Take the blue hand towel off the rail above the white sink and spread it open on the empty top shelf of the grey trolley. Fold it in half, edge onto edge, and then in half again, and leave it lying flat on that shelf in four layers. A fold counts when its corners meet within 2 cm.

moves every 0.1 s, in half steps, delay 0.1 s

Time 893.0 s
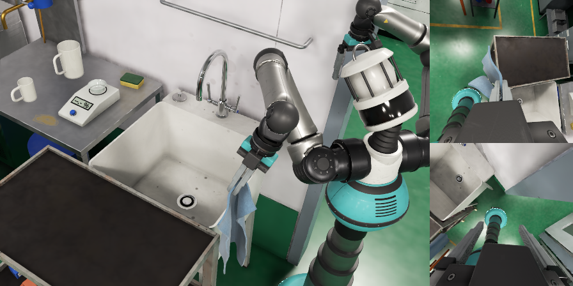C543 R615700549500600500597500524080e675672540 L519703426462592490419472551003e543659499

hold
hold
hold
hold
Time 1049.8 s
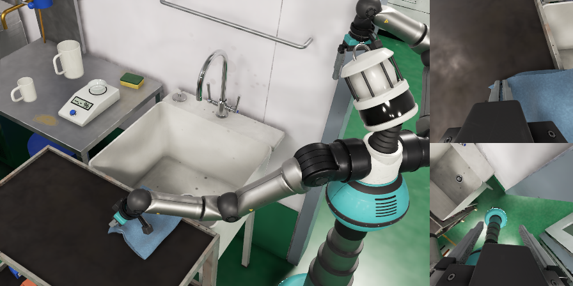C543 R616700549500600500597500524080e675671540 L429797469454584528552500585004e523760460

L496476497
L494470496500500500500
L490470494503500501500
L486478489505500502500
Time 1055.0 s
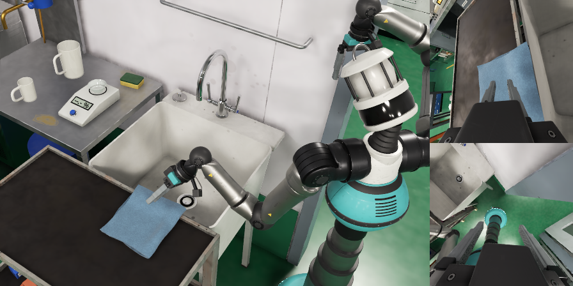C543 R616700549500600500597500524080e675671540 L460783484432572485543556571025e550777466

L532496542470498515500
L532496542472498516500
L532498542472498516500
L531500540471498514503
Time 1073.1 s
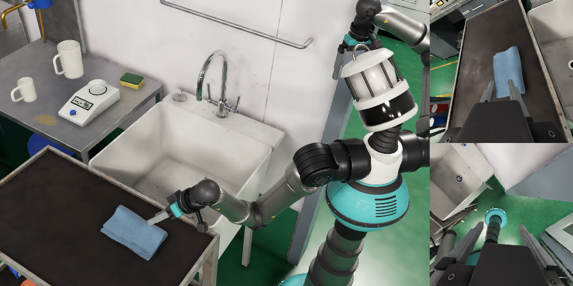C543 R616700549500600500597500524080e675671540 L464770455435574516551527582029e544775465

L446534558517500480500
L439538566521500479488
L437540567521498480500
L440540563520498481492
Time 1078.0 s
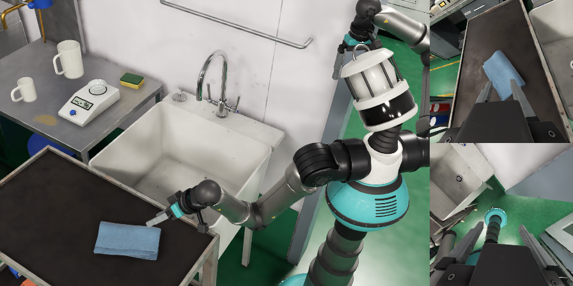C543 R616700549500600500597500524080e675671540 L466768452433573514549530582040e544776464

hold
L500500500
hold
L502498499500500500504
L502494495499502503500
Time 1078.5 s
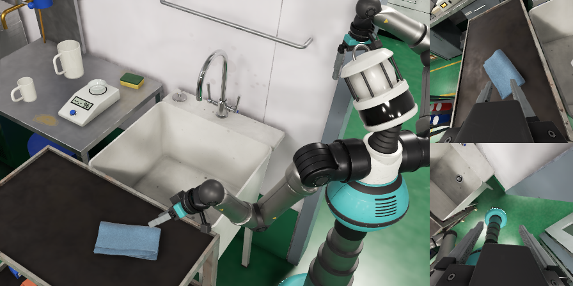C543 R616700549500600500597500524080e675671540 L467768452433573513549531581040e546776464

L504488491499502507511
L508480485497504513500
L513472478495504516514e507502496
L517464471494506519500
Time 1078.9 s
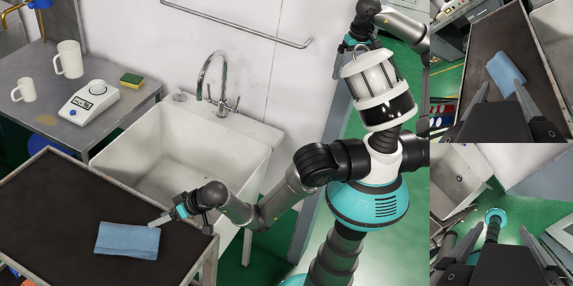C543 R616700549500600500597500524080e675671540 L468765450429569514549534580053e546777463

L516458470493508521514
L516460470495506521500
L514466475496504518505
L510476484496504513500
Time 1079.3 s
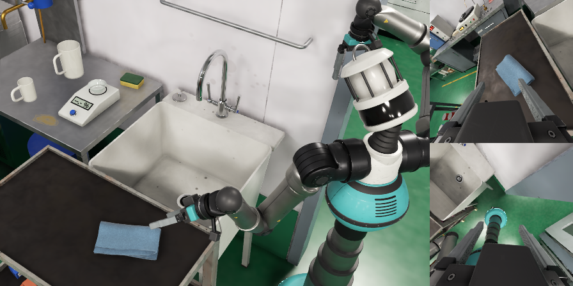C543 R616700548500600500597500524080e675671540 L472757443420559514547545576076e548777460

L506486490497502508500e509502482
L504494494
L501498497
hold
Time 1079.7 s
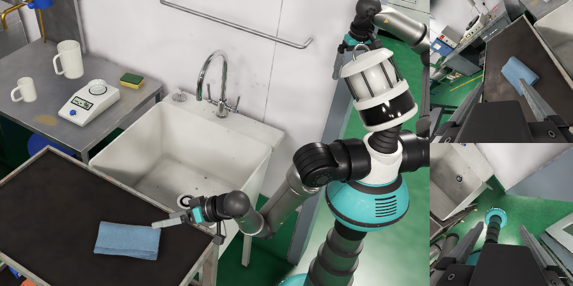C543 R616700548500600500597500524080e675671540 L473753440417553514545550574080e549778458

hold
hold
hold
hold
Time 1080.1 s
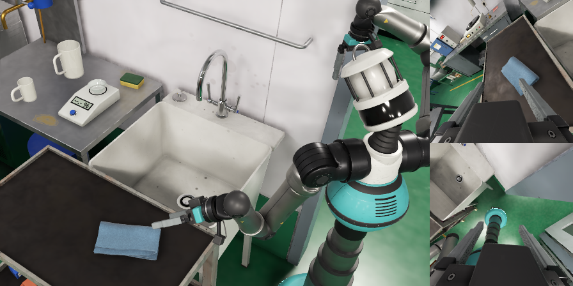C543 R616700549500600500597500524080e675671540 L473753440417553514545550574080e549778458

hold
hold
hold
hold
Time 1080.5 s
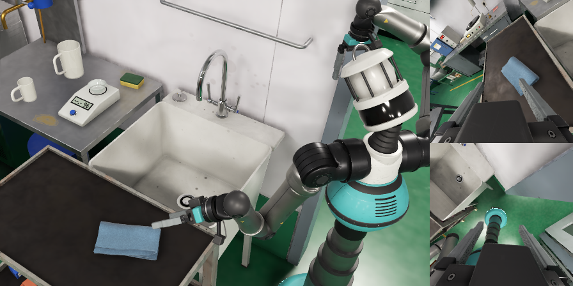C543 R616700549500600500597500524080e675671540 L473753440417553514545550574080e549778458

done
